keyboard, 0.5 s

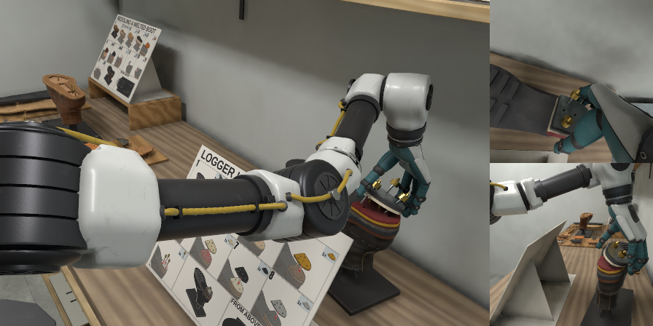R 284 434 752, -43 90 -5, 86 43 28, 89, tips 15 -5 124, 21 99 126, 4 99 125, -12 100 122, -27 96 106. Base. Camera 658, 2 44 90, 100 -4 0

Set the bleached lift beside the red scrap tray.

> f1 s1 l1 x1
